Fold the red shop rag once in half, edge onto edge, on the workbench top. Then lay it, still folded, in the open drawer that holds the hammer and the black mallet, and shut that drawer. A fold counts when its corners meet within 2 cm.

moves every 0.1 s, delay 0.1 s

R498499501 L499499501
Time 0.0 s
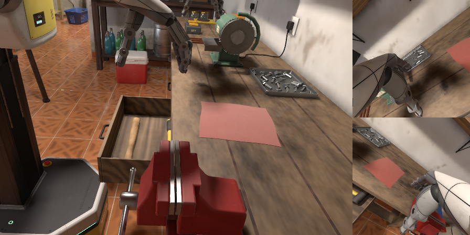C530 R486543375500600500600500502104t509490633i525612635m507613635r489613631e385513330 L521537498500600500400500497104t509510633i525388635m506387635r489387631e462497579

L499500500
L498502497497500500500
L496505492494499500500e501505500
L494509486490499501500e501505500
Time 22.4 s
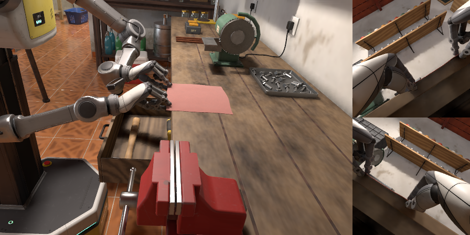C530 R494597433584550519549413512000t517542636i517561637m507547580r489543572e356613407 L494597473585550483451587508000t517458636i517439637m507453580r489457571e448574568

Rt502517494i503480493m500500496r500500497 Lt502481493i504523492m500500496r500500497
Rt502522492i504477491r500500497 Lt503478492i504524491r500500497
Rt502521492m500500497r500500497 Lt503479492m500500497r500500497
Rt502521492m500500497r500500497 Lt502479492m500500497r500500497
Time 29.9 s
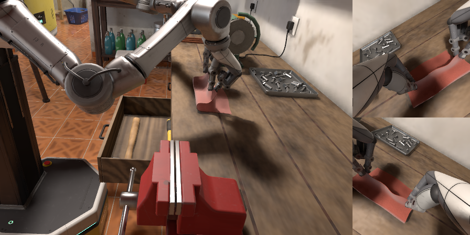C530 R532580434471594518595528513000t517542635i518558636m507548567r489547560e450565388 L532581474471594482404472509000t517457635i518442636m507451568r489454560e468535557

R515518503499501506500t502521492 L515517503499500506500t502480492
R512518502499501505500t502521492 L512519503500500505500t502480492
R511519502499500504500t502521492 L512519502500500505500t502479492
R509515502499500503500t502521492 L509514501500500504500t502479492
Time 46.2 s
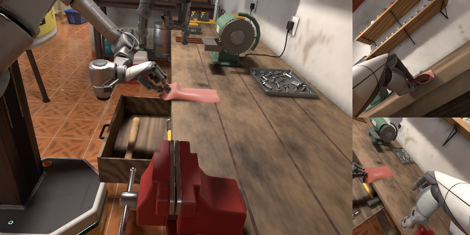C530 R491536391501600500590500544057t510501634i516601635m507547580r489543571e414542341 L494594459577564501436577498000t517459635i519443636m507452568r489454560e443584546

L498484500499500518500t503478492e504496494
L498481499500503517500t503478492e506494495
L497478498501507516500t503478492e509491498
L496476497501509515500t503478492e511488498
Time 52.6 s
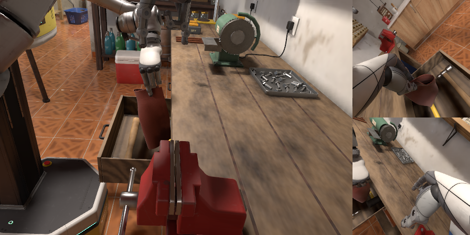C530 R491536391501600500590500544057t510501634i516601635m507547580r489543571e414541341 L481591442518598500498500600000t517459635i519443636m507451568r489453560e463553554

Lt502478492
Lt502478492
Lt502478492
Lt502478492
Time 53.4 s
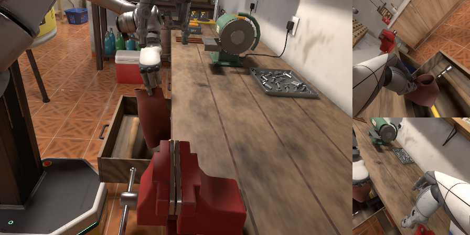C530 R491536391501600500590500544057t510501634i516601635m507547580r489543571e414541341 L481591442518598500498500600000t517459635i519443636m507451568r489453560e463553554

Lt502478492
Lt502478492
Lt502478492
Lt502478492
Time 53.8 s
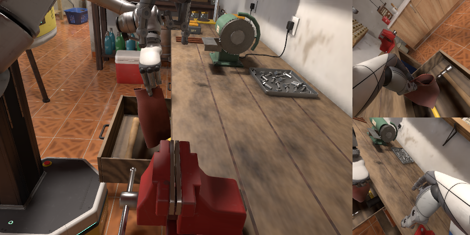C530 R491536391501600500590500544057t510501634i516601635m507547580r489543571e414541341 L481591442518598500498500600000t517459635i518443636m507451568r489453560e463553554

Lt502478492
Lt502478492
Lt502478492
Lt502478492
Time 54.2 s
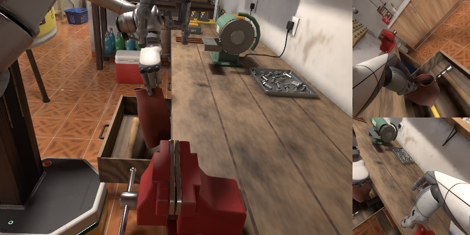C530 R491536391501600500590500544057t510501634i516601635m507547580r489543571e414541341 L481591442518598500498500600000t517459635i518443636m507451568r489453560e463553554

Lt502478492
Lt502478492
Lt502478492
Lt502478492
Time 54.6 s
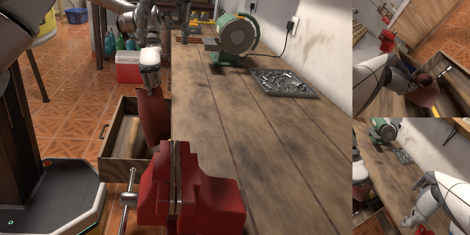C530 R491536391501600500590500544057t510501634i516601635m507547580r489543571e414541341 L481591442518598500498500600000t517459635i519443636m507451568r489453560e463553554

Lt502478492
Lt502478492
Lt502478492
Lt502478492
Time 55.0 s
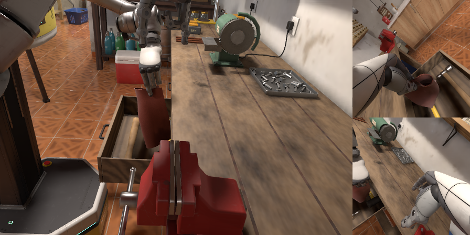C530 R491536391501600500590500544057t510501634i516601635m507547580r489543571e414541341 L481591442518598500498500600000t517459635i519443636m507451568r489453560e463553554

Lt502478492
Lt502478492
Lt502478492
Lt502478492
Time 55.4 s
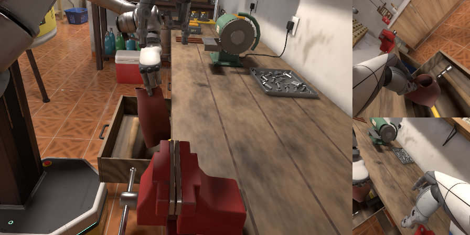C530 R491536391501600500590500544057t510501634i516601635m507547580r489543571e414541341 L481591442518598500498500600000t517459635i519443636m507451568r489453560e463553554

Lt502478492
Lt502478492
Lt502478492
Lt502478492
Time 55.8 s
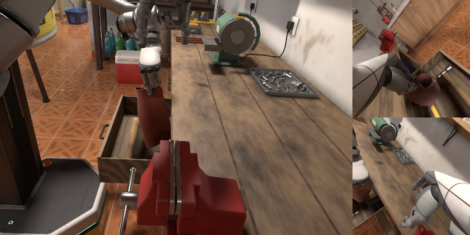C530 R491536391501600500590500544057t510501634i516601635m507547580r489543571e414541341 L481591442518598500498500600000t517459635i519443636m507451568r489453560e463553554

Lt502478492
Lt502478492
Lt502478492
Lt502478492
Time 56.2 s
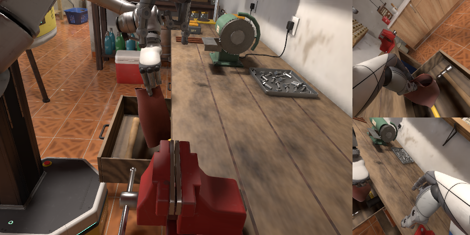C530 R491536391501600500590500544057t510501634i516601635m507547580r489543571e414541341 L481591442518598500498500600000t517459635i519443636m507451568r489453560e463553554

Lt502478492
Lt502478492
Lt502478492
Lt502478492
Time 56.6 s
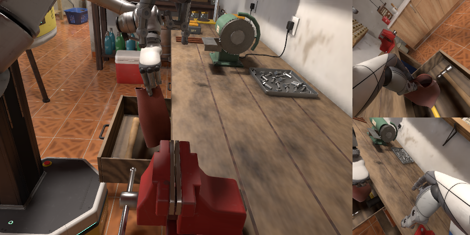C530 R491536391501600500590500544057t510501634i516601635m507547580r489543571e414541341 L481591442518598500498500600000t517459635i519443636m507451568r489453560e463553554

L498499499500502501500t503478492
L498500495501507503500t503478492
L498500492501512505500t503478492
L497500490501513505500t503478492
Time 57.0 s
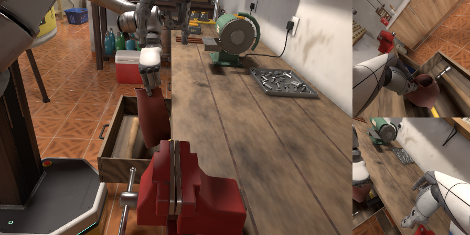C530 R491535391501600500590500544057t510501634i516601635m507547580r489543571e414541341 L481591441515599500505499600000t517459635i519443636m507451568r489453560e464550551

L497501491501513505500t503478492
L498501493501513505500t503478492
L498502494500511504500t503478492
L499506497500507503500t503478492
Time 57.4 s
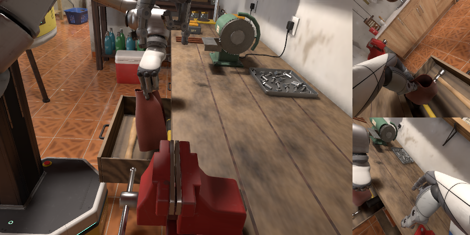C530 R491536391501600500590500544057t510501634i516601635m507547580r489543571e414541341 L480592437508600500522498597000t517459635i519444636m507451568r489453560e465547547

L499510499500504502500t503478492
L499511501500503501500t503478492
L499512503t503478492
L499512505500501499500t503478492
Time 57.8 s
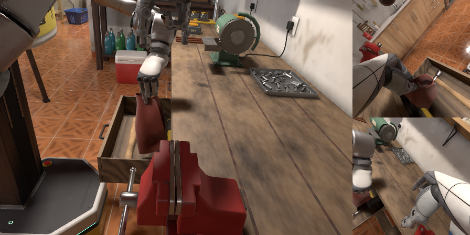C530 R491536391501600500590500544057t510501634i516601635m507547580r489543571e414541341 L479597436505600500531499595000t517459635i519444636m507451568r489453560e465548544

L500513509500500498500t503478492
L499515514500496498500t502478492
L498517518500494498500t502478492e495509518
L498517519499494497500t502478492
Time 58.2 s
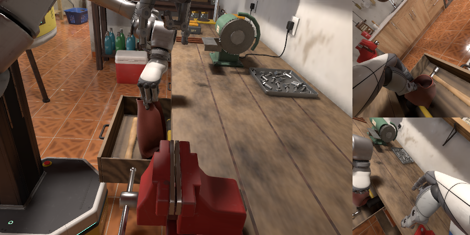C530 R491536391501600500590500544057t510501634i516601635m507547580r489543571e414541341 L480603439506600500529498596000t517459635i519444636m507451568r489453560e464551547

L498518520499494497500t502478492
L498517520499493497500t502478492
L498518520500493497500t502479492
L498518520500494497500t502479492
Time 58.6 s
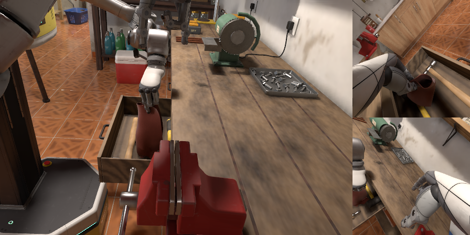C530 R491535391501600500590500544057t510501634i516601635m507547580r489543571e414542341 L480610447510599500519498598000t517458635i519443636m507451568r489453560e460557557

L498517520499494497500t502479492
L498517520499494497500t502479492
L497517520500495498500t502479492
L498517520500497498500t502479492
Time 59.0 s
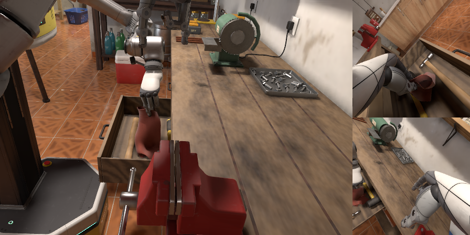C530 R491535391501600500590499544057t510501634i516601635m507547580r489543571e414542341 L480618456515599500510499600000t517458635i518443636m507451568r489453560e455564566

L498517520500498499500t502479492
L499517520500498500500t502479492
L499517520500498499500t502479492
L499517521500498499500t502479492
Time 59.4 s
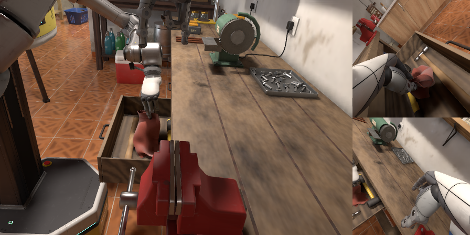C530 R491536391501600500590500544057t510501634i516601635m507547580r489543571e414542341 L480626464516599500506499600000t517458635i518443636m507451568r489453560e450568573

L498517521499498500500t502479492
L498517520499498500500t502479492
L498516520500498499500t502479492
L498517520500498499500t502479492
